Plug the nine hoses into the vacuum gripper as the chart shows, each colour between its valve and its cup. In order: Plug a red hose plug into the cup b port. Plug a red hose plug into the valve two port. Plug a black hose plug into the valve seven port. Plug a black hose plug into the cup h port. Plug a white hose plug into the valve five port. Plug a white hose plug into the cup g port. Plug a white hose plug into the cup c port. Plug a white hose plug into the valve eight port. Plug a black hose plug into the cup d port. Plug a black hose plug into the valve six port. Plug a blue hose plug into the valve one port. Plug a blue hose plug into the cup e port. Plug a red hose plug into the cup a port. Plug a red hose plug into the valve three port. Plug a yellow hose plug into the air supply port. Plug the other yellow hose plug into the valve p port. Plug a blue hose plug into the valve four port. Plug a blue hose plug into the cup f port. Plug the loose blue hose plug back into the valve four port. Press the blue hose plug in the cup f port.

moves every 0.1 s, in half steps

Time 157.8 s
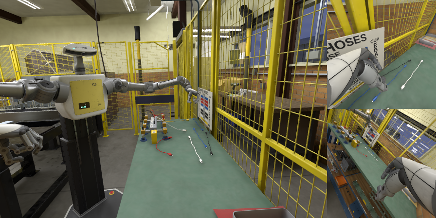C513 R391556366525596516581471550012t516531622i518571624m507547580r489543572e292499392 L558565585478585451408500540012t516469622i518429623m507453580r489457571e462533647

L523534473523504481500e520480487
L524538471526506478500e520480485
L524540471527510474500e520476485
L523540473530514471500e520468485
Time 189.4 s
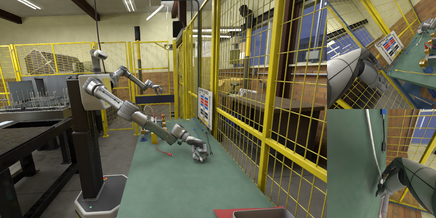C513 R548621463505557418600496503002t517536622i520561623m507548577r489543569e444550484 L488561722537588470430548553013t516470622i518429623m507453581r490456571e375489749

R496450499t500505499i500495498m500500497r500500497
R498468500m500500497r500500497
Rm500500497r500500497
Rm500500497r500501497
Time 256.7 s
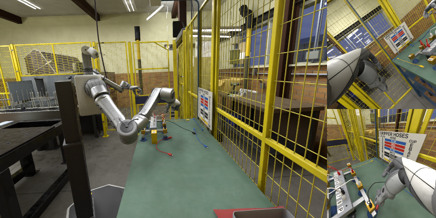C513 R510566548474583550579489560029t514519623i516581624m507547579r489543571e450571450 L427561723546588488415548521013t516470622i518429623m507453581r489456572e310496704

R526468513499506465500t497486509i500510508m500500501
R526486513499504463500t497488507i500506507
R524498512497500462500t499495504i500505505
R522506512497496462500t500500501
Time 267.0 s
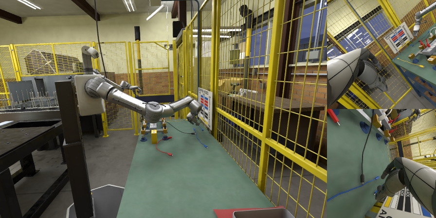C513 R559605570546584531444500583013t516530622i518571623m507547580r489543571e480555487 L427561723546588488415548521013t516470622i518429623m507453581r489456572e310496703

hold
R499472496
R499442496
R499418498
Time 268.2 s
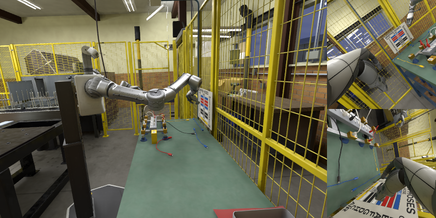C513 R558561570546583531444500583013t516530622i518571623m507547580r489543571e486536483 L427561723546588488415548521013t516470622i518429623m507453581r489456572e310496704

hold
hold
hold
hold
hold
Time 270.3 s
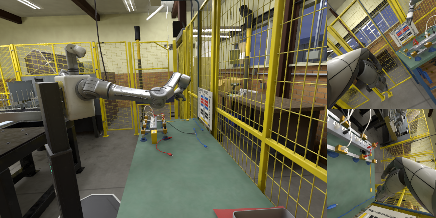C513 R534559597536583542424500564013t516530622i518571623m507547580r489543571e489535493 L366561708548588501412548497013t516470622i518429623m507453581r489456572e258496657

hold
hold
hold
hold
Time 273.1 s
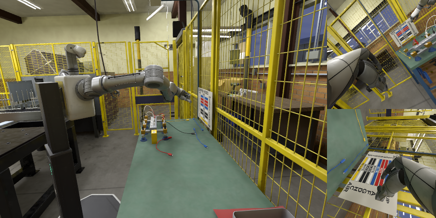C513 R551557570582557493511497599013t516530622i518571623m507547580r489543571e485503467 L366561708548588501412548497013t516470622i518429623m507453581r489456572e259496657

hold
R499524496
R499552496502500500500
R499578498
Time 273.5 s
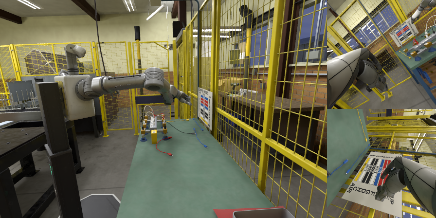C513 R551564570582557493511496599013t516530622i518571623m507547580r489543571e486506467 L366561708548588501412548497013t516470622i518429623m507453581r489456572e259496657

R499588498
R498592500500500500500e507556520
R499594498
R499592498
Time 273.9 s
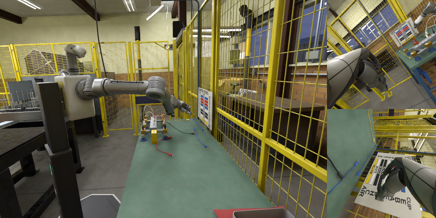C513 R551584570581558493511497599013t516530622i518571623m507547580r489543571e487518470 L366561708548588501412548497013t516470622i518429623m507453581r489456572e259496657

R497592495
R499588498
R499582498e497558520
R500568500
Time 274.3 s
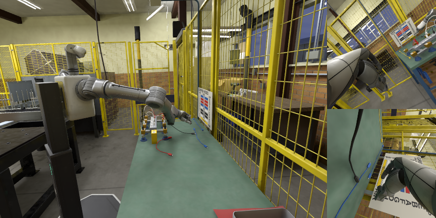C513 R551602570581558493511497599013t516530622i518571623m507547580r489543571e487531473 L366561708548588501412548497013t516470622i518429623m507453581r489456572e259496657

R498550500
R498526500
R499508498
hold
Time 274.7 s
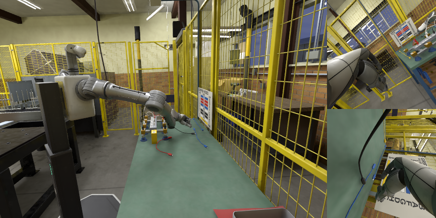C513 R551607570581558493511496599013t516530622i518571623m507547580r489543571e486537475 L366561708548588501412548497013t516470622i518429623m507453581r489456572e259496657

hold
R509520496500502500500
R517542496
R519556497500502500500
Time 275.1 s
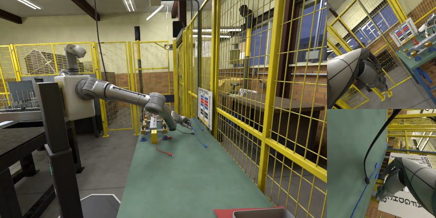C513 R553613570581558492512497599013t516530622i518571623m507547580r489543571e485540476 L366561708548588501412548497013t516470622i518429623m507453581r489456572e259496657

R517556496
R511552497500502500500
R503542497e491532518
R499530498
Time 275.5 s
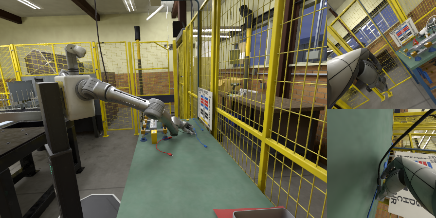C513 R555624570581558491513497599013t516530622i518571623m507547580r489543571e483549480 L366561708548588501412548497013t516470622i518429623m507453581r489456572e259496657

R498520500
R500510498
hold
hold
Rt500504500i500496499m500500499r500500499
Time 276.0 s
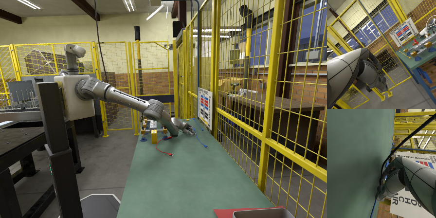C513 R556625570581557491513497599013t516530622i518571623m507547580r489543571e483551481 L366561708548588501412548497013t516470622i518429623m507453581r489456572e259496657

Rt501509498i501491497m500500496r500500497
Rt501514496i502487495
Rt501514496i502490496m500500497r500500497
Rt500511498i501493498m500500497r500500497
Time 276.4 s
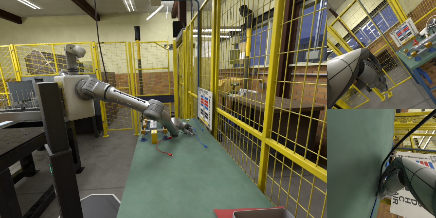C513 R556625570581557491513497599003t517536620i519562620m507547576r489543568e483551480 L366561708548588501412548497013t516470622i518429623m507453581r489456572e259496657

Rt500510498m500500497r500500497
Rt500510498i501493498m500500497r500500497
Rt500511498i501492497m500500497r500501497
R498508500t500511498m500500497r500501497
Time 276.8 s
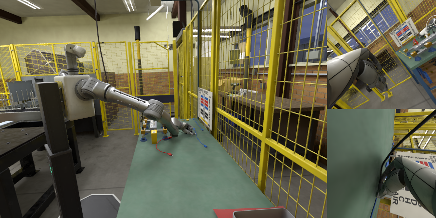C513 R556625570581557491513497599002t517536621i519562621m507547572r489544564e483551480 L366561708548588501412548497013t516470622i518429623m507453581r489456572e259496657

Rt501512497m500500497r500501497
Rt501512497i502491496m500501497r500501498
Rt501512497
R500504500t501512497r500502499
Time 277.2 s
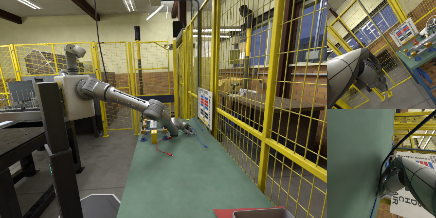C513 R556625570581557491513497599002t517536621i519562621m507548568r489545561e483551480 L366561708548588501412548497013t516470622i518429623m507453581r489456572e259497657

R499494498t500512497
R499482498t501512497
R500468498t500511496
R499456498t500507498i500494497
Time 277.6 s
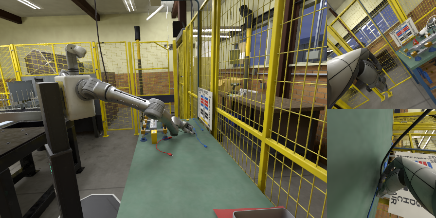C513 R556622570581558491513497599002t518538621i520562622m507548568r489547560e484548479 L366561708548588501412548497013t516470622i518429623m507453581r489456572e259496657

R497450497t500503499i500497499
R499458496t500503499
R500480498t500503499
Rt500505499i501495498
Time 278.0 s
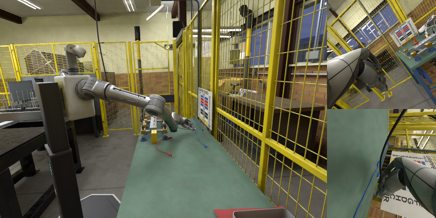C513 R555614570581558491513497599003t517537622i519563623m507548568r489547560e485543477 L366561708548588501412548497013t516470622i518429623m507453581r489456572e259496657

hold
R499498498
hold
R492484498503502503500
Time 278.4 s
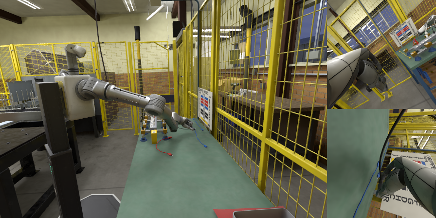C513 R556614570581558491513497599003t517537622i519563623m507548568r489547560e485543477 L366561708548588501412548497013t516470622i518429623m507453581r489456572e259496657

R483464502510504509500e506472493
R474440506516506517500e508456485
R466422506521510522500e506444475
R459410508524512527500t500506498i501494497e506442477
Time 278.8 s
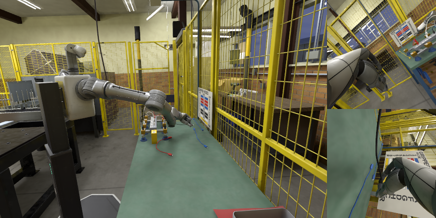C513 R550604571574567494518488598002t517537622i519563623m507548568r489547560e486534473 L366561708548588501412548497013t516470622i518429623m507453581r489456572e259496657

R457408508524512527500t500506498e503438474
R456410509524512529500t500507498i501493497e503440482
R456416511524512529500t500509497i501491496e502446486
R453422515524512529500t500510497i501490496
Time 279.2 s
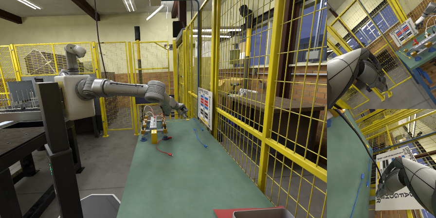C513 R541586574559581501530476592002t518537622i519563622m507548568r489547560e486522468 L366561708548588501412548497013t516470622i518429623m507453581r489456572e259496657

R449430516521512530500t500508497i501492496
R444438519521512530500t501510497i502491496
R439444522521512530500t500508497i501492496
R433454526519512532500t500505499i501495498
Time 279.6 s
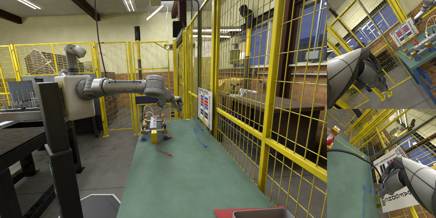C513 R528573578541591511544470585002t518537622i519562622m507548568r489547560e486515465 L366561708548588501412548497013t516470622i518429623m507453581r489456572e259496657

R430462530519512532500t500506499
R426470533519512532500t500505499e505490514
R423476534519510532500t500507498i501494497e506490518
R421482535516510533500t500508497i501492496e506500524
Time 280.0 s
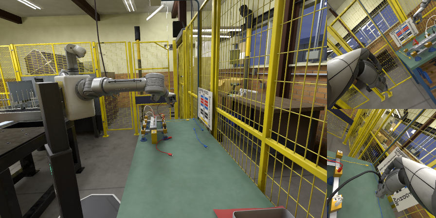C513 R512566586521596521558471576002t517537623i519562623m507548568r489547560e486512467 L366561708548588501412548497013t516470622i518429623m507453581r489456572e259496657

R421490534514510535500t501510497i502491496
R424498532514510535500t501511496i502490495
R429502529514512535500t501512495i502489494
R432518524514510535500t500511496i501490495
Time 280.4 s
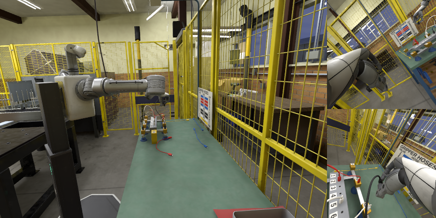C513 R495566593499595530570479568002t518537622i519562622m507548568r489547560e488515471 L366561708548588501412548497013t516470622i518429623m507453581r489456572e259496657

R440532518512510534500t500512496i502489495
R448550511511510536500t500512495i502488494
R457570506511510538500t500511496i502489495e497552503
R459584498510508534500t500510497i502491496
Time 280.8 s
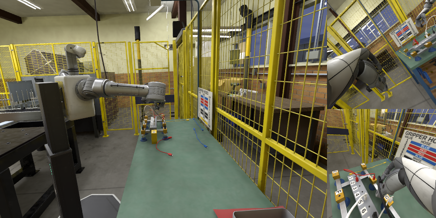C513 R483576597477589538579494562002t518537622i519562622m507548568r489547560e488525473 L366561708548588501412548497013t516470622i518429623m507453581r489456572e259496657

R455588489507506529500t500508497i502492496
R458580485505504522500t500507498i501493497
R472566487t499505499i500495498
R485544492501502504500t500505499
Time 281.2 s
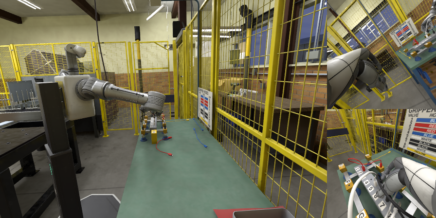C513 R476591596465584542581504559002t517537622i519562622m507548568r489547560e485538471 L366561708548588501412548497013t516470622i518429623m507453581r489456572e259496657

R493520496t501507498i501495499
R499504498t501507497
hold
hold
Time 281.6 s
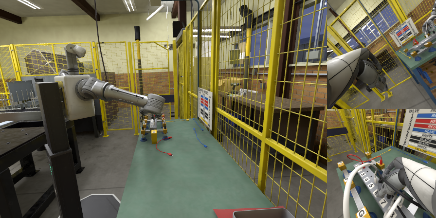C513 R475595595464583543581505558002t518538622i519563624m507548568r489547560e484540471 L366561708548588501412548497013t516470622i518429623m507453581r489456572e259496657

hold
R500502494505494497500
R502508492510488494500
R502510492512484495500t501508498i501493497
